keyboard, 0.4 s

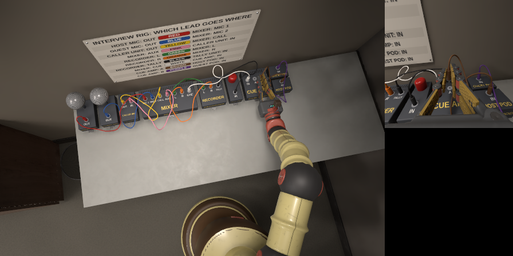R 308 1155 474, -16 15 98, 99 5 15, 10. Base. Camera 1294, -1 98 21, 100 1 0

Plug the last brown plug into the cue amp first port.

> a4 f33 w21 i4 q2 l1 x10
